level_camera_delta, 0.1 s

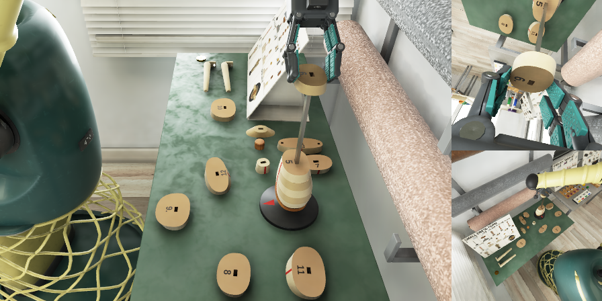R 152 326 581, 1 73 -68, 100 -1 1, 55. Base. Camera 698, 0 66 75, 100 -1 0

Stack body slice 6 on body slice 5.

R500504500500500500485
